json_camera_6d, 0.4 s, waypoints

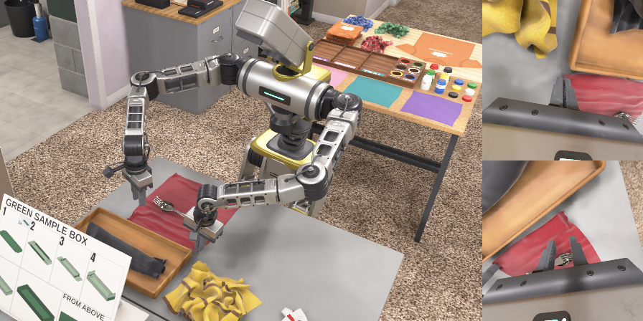R -326 123 1583, -5 80 59, -63 -49 61, 28. L -126 260 1509, -17 75 64, -84 -45 30, 2. Base. Camera 1952, 5 -80 -59
{"right": {"position": [-0.326, 0.123, 1.583], "rotation": [-0.775, 0.347, -0.529, -0.631, -0.485, 0.606], "gripper": 0.028}, "left": {"position": [-0.126, 0.260, 1.509], "rotation": [-0.516, 0.489, -0.703, -0.840, -0.450, 0.304], "gripper": 0.002}, "base": [0.000, 0.000, 0.000]}

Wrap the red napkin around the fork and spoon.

{"right": {"position": [-0.351, 0.138, 1.590], "rotation": [-0.582, 0.462, -0.668, -0.811, -0.384, 0.441], "gripper": 0.028}, "left": {"position": [-0.127, 0.260, 1.510], "rotation": [-0.516, 0.487, -0.705, -0.851, -0.381, 0.361], "gripper": 0.005}, "base": [0.000, 0.000, 0.000]}
